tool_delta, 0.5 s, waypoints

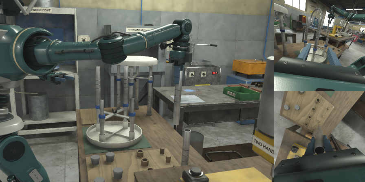R 172 199 968, 0 100 0, 50 0 87, 27. L -420 315 1483, 87 0 -50, -50 0 -87, 56. Base. Camera 607, 1 25 97, 100 -2 0

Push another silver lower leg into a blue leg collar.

R555530456500500500474 L500500500
